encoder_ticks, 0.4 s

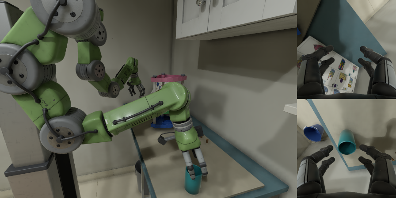R joints 3 -44 54 100 140 113 64, 403 -230 119, 30 -8 -95, 26 97 0, 65, tips 18 -41 147, 18 40 146, -18 41 147, -18 -41 147. L joints 51 -8 41 89 126 143 25, 357 527 168, 16 14 -98, -66 75 0, 66, tips 18 41 147, 18 -41 147, -18 -41 147, -18 41 147. Torso joints 844. Base. Camera 147 -586 478, 25 92 -29, 96 -26 0
2087,1549,2662,3180,3639,3329,2778,65,18,-41,147,18,40,146,-18,41,147,-18,-41,147,2630,1962,2514,3058,3484,3672,2335,66,18,41,147,18,-41,147,-18,-41,147,-18,41,147,844,0,0,2048

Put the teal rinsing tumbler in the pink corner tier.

2088,1579,2602,3155,3679,3251,2819,65,18,-40,147,18,41,146,-18,41,147,-18,-41,147,2630,1962,2514,3058,3483,3672,2335,66,19,41,147,18,-41,147,-18,-41,147,-18,41,147,844,0,0,2048
